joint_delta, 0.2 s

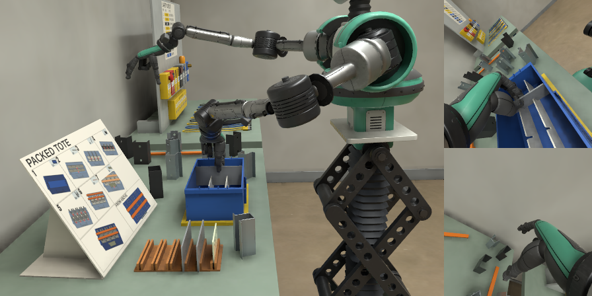R joints 90 39 -72 52 64 -56 19, 726 -349 331, 20 -2 -98, 97 -9 21, 96, tips 15 -12 123, 23 106 124, 6 106 125, -10 40 66, -21 39 59. L joints 70 43 -87 98 102 -49 -48, 428 36 94, 1 -6 -100, 1 100 -6, 0, tips 15 -40 123, 22 -51 125, 7 -51 125, -10 -43 56, -22 -42 51. Torso joints 358. Base. Camera 329 1396 507, 6 -97 -25, -100 -5 -4

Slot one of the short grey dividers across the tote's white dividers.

Rt500500500i499500500m500500500r500500500l500500501 L493497499494498504494500t503464479i496519489m497519488r500501500l500500500 B500500500
